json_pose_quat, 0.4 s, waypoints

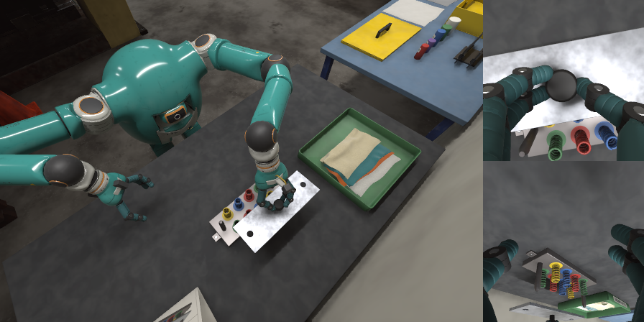R 406 -264 143, 22 31 -93, -82 57 0, 91, tips 0 -55 146, 12 54 147, -12 54 147. L 685 35 156, 42 -7 -91, -20 -98 -2, 21, tips 0 19 145, 12 -18 146, -12 -20 147. Base. Camera 810 -165 777, -42 30 -86, 64 77 -5
{"right": {"position": [0.406, -0.264, 0.143], "rotation": [0.170, -0.454, 0.870, 0.088], "gripper": 0.091, "thumb": [0.000, -0.055, 0.146], "index": [0.012, 0.054, 0.147], "middle": [-0.012, 0.054, 0.147]}, "left": {"position": [0.685, 0.035, 0.156], "rotation": [0.014, 0.971, -0.102, 0.217], "gripper": 0.021, "thumb": [0.000, 0.019, 0.145], "index": [0.012, -0.018, 0.146], "middle": [-0.012, -0.020, 0.147]}, "base": [0.000, 0.000, 0.000]}

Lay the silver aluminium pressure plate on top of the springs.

{"right": {"position": [0.405, -0.264, 0.143], "gripper": 0.092}, "left": {"position": [0.620, 0.006, 0.158], "rotation": [0.014, 0.971, -0.102, 0.216], "gripper": 0.006, "thumb": [0.000, -0.010, 0.130], "index": [0.012, 0.004, 0.136], "middle": [-0.012, 0.004, 0.136]}}
